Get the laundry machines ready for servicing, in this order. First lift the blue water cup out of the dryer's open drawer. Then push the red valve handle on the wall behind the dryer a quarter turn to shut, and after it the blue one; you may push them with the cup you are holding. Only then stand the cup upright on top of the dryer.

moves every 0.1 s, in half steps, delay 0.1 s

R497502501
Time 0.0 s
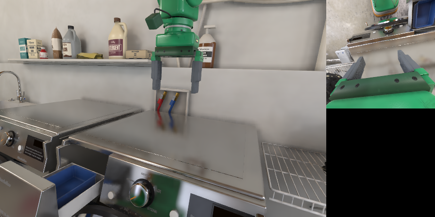C511 R505506354500600500411500545094e456428309

R491504501
R482510502497500501495
R467520503495500502500
R449530506492500504494
R432540508490500505500
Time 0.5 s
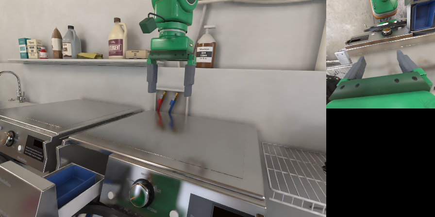C511 R500509354499600497411500545084e454428310

R418548512489500507494
R411554512487500506500
R409556511487500506494
R409554511487500508500
R407554512487500508494
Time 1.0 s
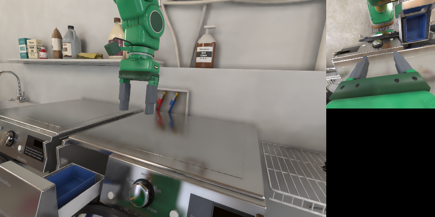C511 R478523357494599486411501545071e442432317

R405558512486500510500
R406556510486500510494
R408554510487500508500
R408556510487500508494
R408556510487500508500
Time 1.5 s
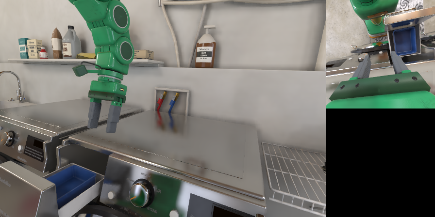C511 R454537359488596474411501545054e430438327

R408554510487500508494
R407554512487500508500
R407556512487500508495
R409558513487500508500
R411560514488500511500
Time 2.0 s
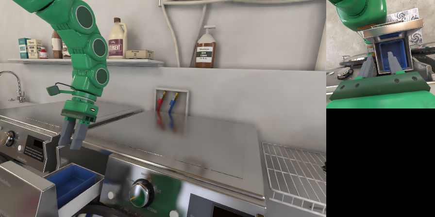C511 R429552361482591461411501545042e419447340

R413562512488500511500e479542550
R416566509487502508500
R425564508487502508500
R436554507489500509500
R453542507492500506500
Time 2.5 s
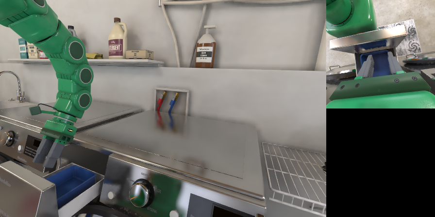C511 R408568363476583450410501544042e410460355

R471528505495502502500
R486514504
R493508502499500502500
hold
hold
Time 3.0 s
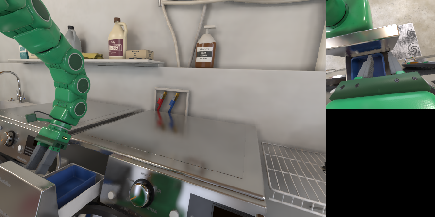C511 R403573364474581447410500544042e408466361

R497502501
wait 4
R497504501
R496506501
hold
hold
R497504501500500500483
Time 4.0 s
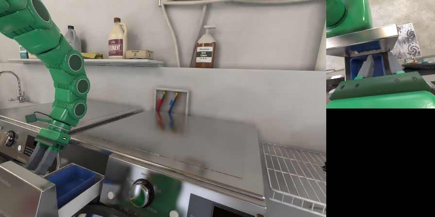C511 R402574364474581447410500544042e408466361

R499512502
R501522503
R502536501500502500500
R502546501
R501548503
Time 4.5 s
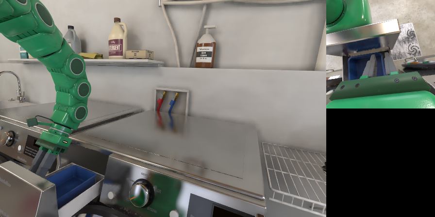C511 R403578364474581447411500545025e409469364

R499542504
R497538501
R497536501502500501497
R496528505
R494518506
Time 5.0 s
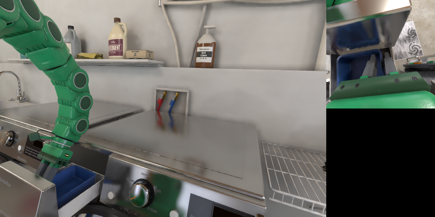C511 R403589364473581447411500545024e411476369

R494510504
R496506501
R498504499500500500478
hold
hold
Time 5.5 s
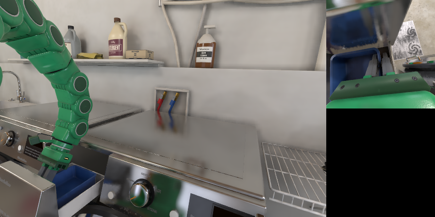C511 R402591364473581448411499545008e410478371

hold
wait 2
R497490501
R497476501
R499454502
R499434502
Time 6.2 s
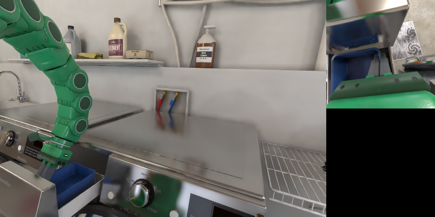C511 R402587364473581448411499545007e410476369

R499414502
R498400499498500499500
R497398501
R499396502
R504398508497492501500
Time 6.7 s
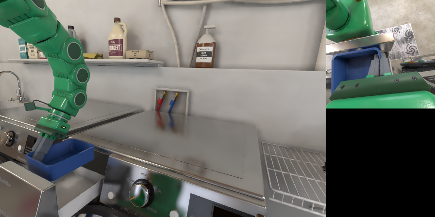C511 R402562365473582449411499545007e409460357

R508408513497484501500
R517430529498468499500
R528454541498452499500
R533478552498442499500
R535494557498440499500
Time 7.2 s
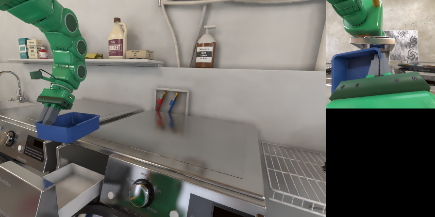C511 R407541372489581443402500518007e407451355

R535500557498440499500
R537504559500440500500
R537506559500440500500
R536502561503440499500
R535504563501440498500
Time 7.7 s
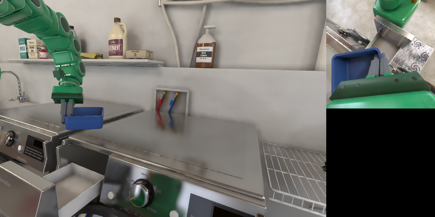C511 R417540388520581445407499464007e400457366

R538504568501440498500
R538502573501440498500
R539502577503440497500
R541502582503438497500
R544500587503438497500
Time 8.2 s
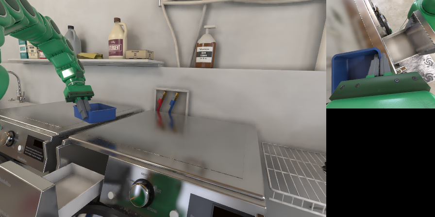C511 R428540407547581464439500421007e393462370

R548498595503438497500
R549500602503440497500
R554500612504440495500
R557500623505440493500
R555498627505442493500
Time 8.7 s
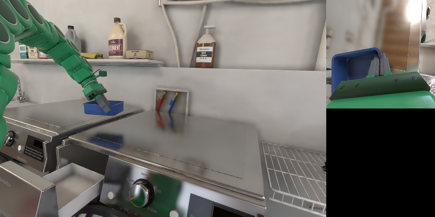C511 R441539434560580494489501401007e395466374

R555496627504442495500
R555494627506442496500
R558498626506442494500
R556500625506442494500
R554496626506442494500
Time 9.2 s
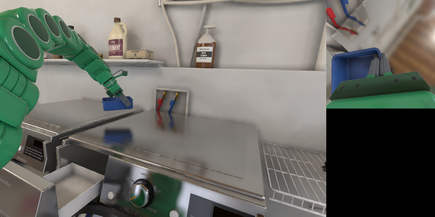C511 R456538468558577526539502408007e408472385

R554494626506442494500
R551500621506444496500
R547496614506448496500
R544498604506452494500
R539498594506456494500
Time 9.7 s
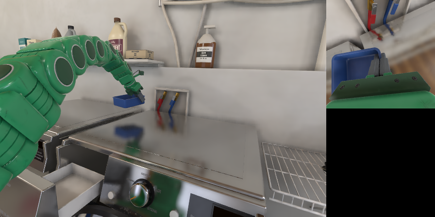C511 R469537500541575552578501437007e430481398

R534500579506462496500
R525498562506472496500
R518502540505482498500
R507500522503490499500
R503506510500494500500
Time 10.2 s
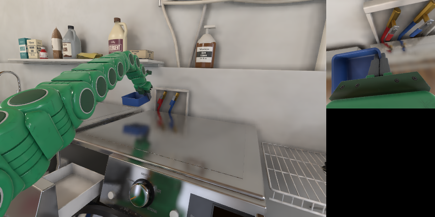C511 R477535516528572563591500459007e445495408

R498502506
R499500504
hold
hold
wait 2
R500504506503498499500
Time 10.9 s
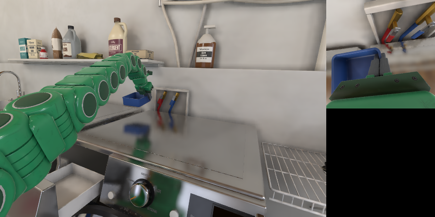C511 R477536517527572564592500461007e446498409

R501508515505498498500
R505516529510496497500
R507522541516494497500
R513526549518494496500
R514528551518494496500
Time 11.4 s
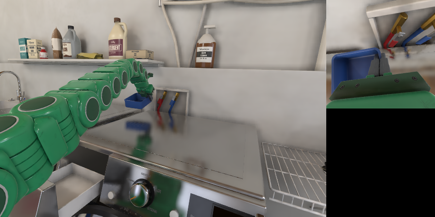C511 R479538524526566571593502464007e448503411

R518526544518496496500
R524512534517498495500
R529512514505500498500
R530512498498502499500
R530508491497502501500
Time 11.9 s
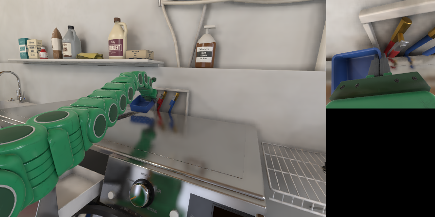C511 R485543531526558577594502466007e453518415

R530506487495504502500e526494492
R538504483495504502500e525496494
R539502486496504501500e528494493
R541504485496506499500e529488489
R539500486
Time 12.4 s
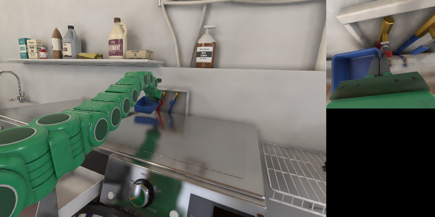C511 R492545528526562574593503465007e457519415

R534496486498506499500
R529492489
R522492493
R523488493
R523486495502506501500
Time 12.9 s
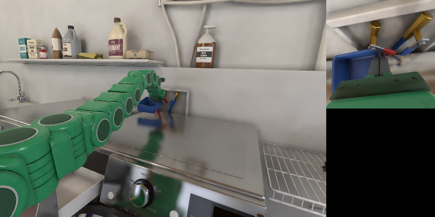C511 R497543525527563572593502463007e460518414

R518488496e508486494
Re507476492
R511490499
Re510478491
hold
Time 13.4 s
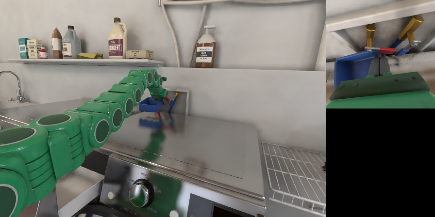C511 R499542524528564572592503462007e461518414

hold
R508498503503504499500
R508506503502508501500
R511518499501510503500e515490493
R517530493499510504500e525490488
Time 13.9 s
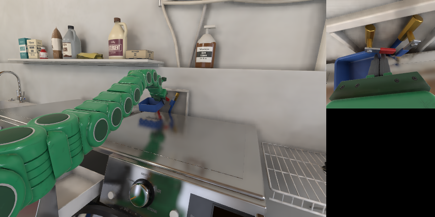C511 R500543524530563572591503459007e460518414

R518526491497506503500
R525516488497506503500
R531508483497504503500
R529504483497504501500
R533500484
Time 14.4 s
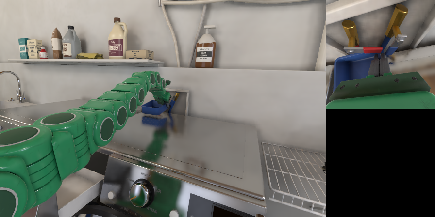C511 R506548521532566568589505454007e464518412

R538490483500506500500
R538482483501506498500
R532482486501506498500
R533480484
R530478487
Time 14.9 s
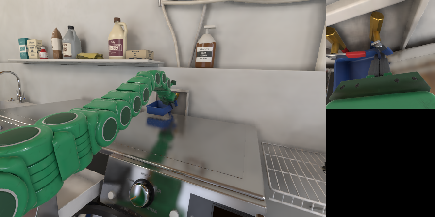C511 R515547517534567566587505451007e469517411

R523480489501504496500
R517480493
R512480496
R512480496503502499500
R513480498
